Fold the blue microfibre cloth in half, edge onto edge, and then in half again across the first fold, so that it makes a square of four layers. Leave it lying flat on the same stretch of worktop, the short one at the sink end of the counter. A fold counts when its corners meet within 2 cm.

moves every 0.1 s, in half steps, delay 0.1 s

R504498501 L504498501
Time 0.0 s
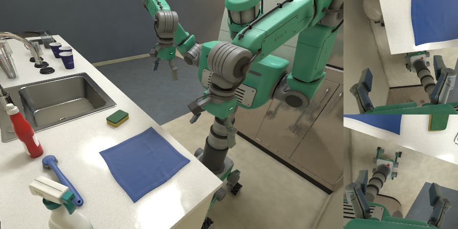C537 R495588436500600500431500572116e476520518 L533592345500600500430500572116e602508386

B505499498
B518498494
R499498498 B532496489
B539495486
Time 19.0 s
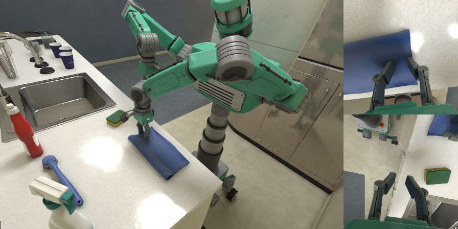C537 R476611445500600501424500435024e450539523 L475643396500600500435500576029e545545372

hold
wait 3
L504500499
L504502499
L502502499500500500503
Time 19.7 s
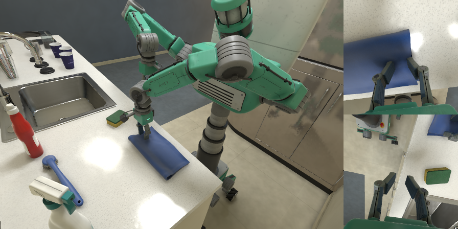C537 R476611445500600501424500435024e450539523 L475643396500600500435500576029e545545372

L502502500500500500503
L504502501500500500503
L504504499500500500490
L504504499500500500490
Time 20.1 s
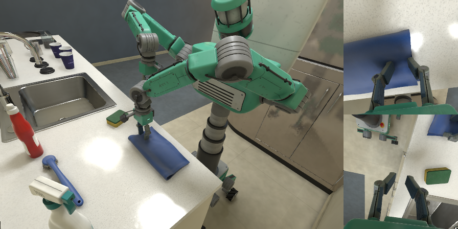C537 R476611445500600501424500435024e450539523 L475643396500600500435500576027e545545372

L502502499500500500490
L502504500500500500490
L502504500500500500490
L504504499500500500492
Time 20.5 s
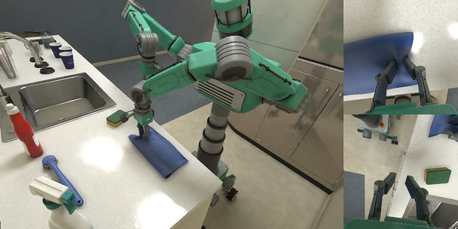C537 R476611445500600501424500435024e450539523 L475644396500600499435500576010e545546373

L504502499500500500495
hold
L504504501
hold
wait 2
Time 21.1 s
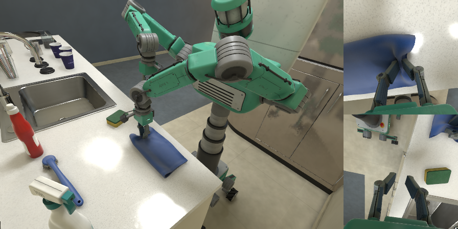C537 R476611445500600501424500435024e450539523 L475644396500600499435500576007e545546373

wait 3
L510486494505500505500
L516464485512500509500
L526442471517500515500
L534430461520500517500
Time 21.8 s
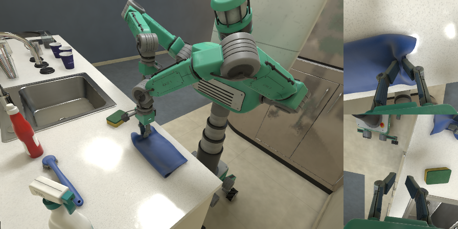C537 R476611445500600501424500435024e450539523 L477639394496600504435494576007e548543369

R506496500 L545430453522500520500
L551440445524500520500e588482403
L557456438524500520500e595500394
L560474433524500518500
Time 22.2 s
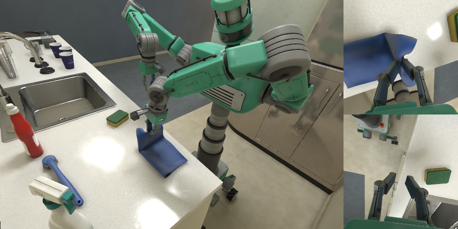C537 R476611445500600501424500435024e450539523 L486626383481596520437472573007e565534351

L560496433524500518500
L557514438524500520500
L548526450520500517500
L535528466516500512500
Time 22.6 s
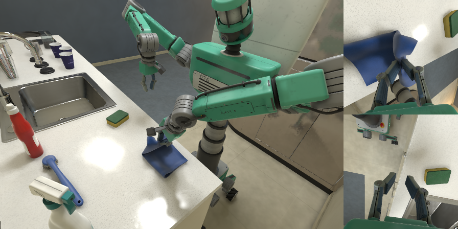C537 R476611445500600501424500435024e450539523 L498627369468588536443452566006e586539330

L519518482509500506500
L507504496503500503500
hold
hold
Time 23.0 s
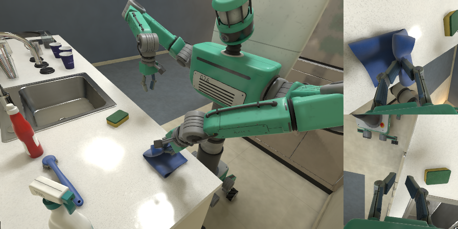C537 R476611445500600501424500435024e450539524 L501630366464584541445446564006e593546323

hold
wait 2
L500496500
hold
hold
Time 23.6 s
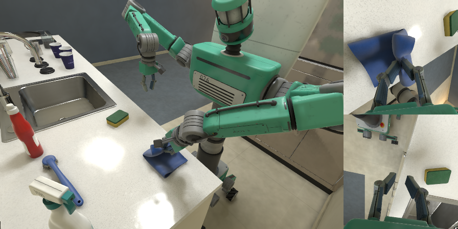C537 R476611445500600501424500435024e450539523 L501630366465584541445446564006e593546323

hold
L513514491507500506500
L521530483514500512500
L523538481514500512500
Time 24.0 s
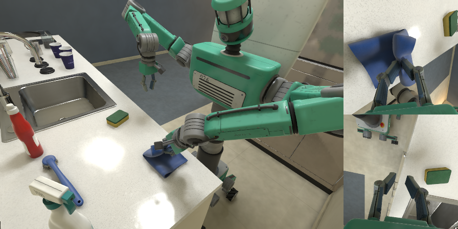C537 R476611445500600501424500435024e450539523 L502632365463582543446443562006e594548321

L517532484510500511524
L510518492507500506500e515542481
Le507526489
L501498502
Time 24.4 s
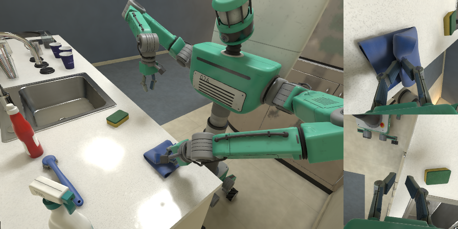C537 R477611445500600501424500435024e450539523 L504638362458577549450436558006e600558315

hold
hold
hold
hold
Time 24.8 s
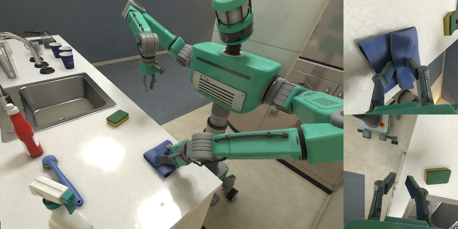C537 R476611445500600501424500435024e450539523 L504638362458577549450436558030e600559315

hold
L514488487493500496500
L527476474484500488500
L531466467480500483500
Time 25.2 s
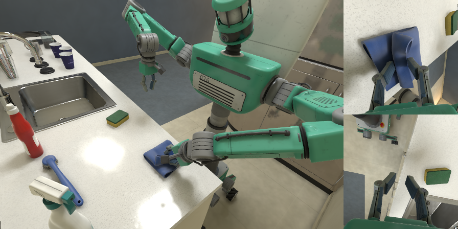C537 R476611445500600501424500435024e450539523 L506637360460579546448439560030e601558315

L527464468474500479494
L515462473473500477500
L503464480473500475489
L491468485473500475500
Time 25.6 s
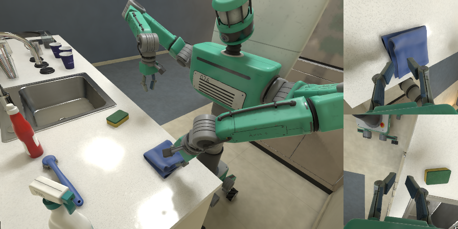C537 R477611445499600501424500435024e450539523 L510630353472591531441458569029e600543322

L484472488473500477494
L476482488473500477500e430472550
L470492486473500477496e421486550
L470508488475500477500e420498548
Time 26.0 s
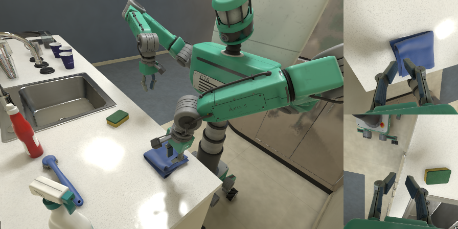C537 R476611445499600501424500435024e450539523 L506626350489599512436483575012e589534333

L473524491478500482500
L485550494488500491500
L495568497495500497500
L503566497
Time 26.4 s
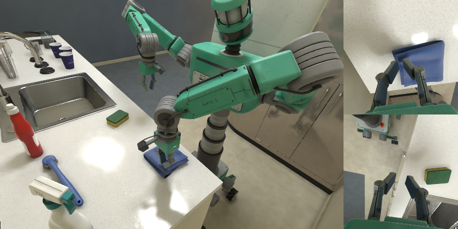C537 R476611445500600501424500435024e450539523 L500634349500600500435500576011e575535341

L504550499
L504524501
L504506501
hold
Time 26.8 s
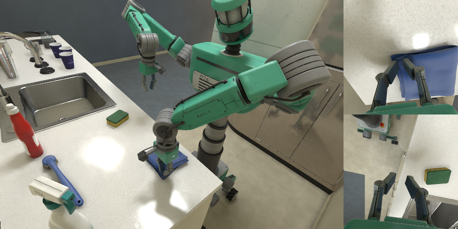C537 R476611445500600501424500435024e450539523 L500642349500600499435500576011e570539341

hold
L504474499502500500505e510498494
L508444502502500500523e522484495
L524422510e537466501
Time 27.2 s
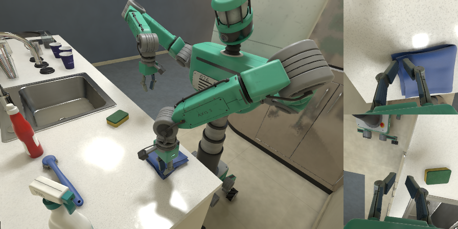C537 R476611445500600501424500435024e450539523 L500641349500600500435500576011e571538341

L545416519500500500540e550452506
L563424530500500500540e560448507
L576438536500500498540
L580448536502500499535
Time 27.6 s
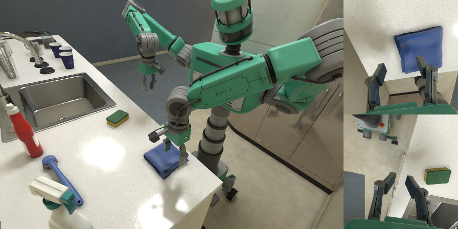C537 R476611445500600501424500435024e450539523 L510623353499600500435500576078e582528342

L576454536502500499524
L563462528
L547472520
L524486510
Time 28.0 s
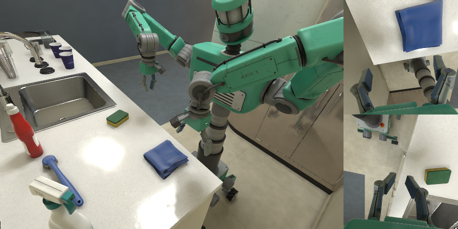C537 R476611445500600501424500435024e450539523 L524615360500600500435499576115e596519344

L509494504
L502498500500500500500
Le498506493
hold
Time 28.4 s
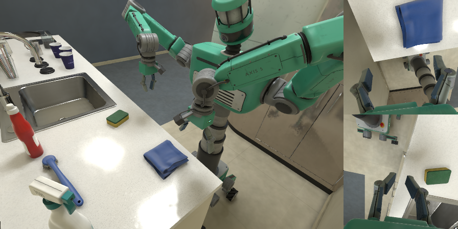C537 R476611445500600501424500435024e450539523 L526614360500600501435499576115e599518345

hold
hold
hold
L504498501
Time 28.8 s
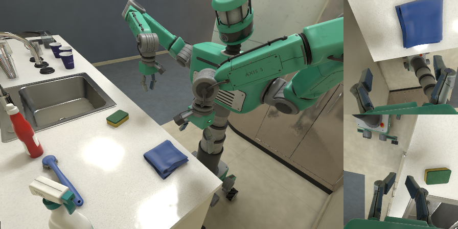C537 R476611445500600501424500435024e450539523 L526614360500600500435499576115e599518344

hold
hold
hold
hold
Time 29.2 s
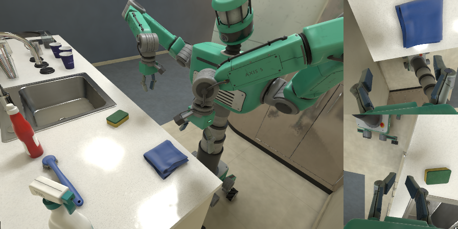C537 R476611445500600501424500435024e450539523 L526614361500600500435500576115e599518344

done
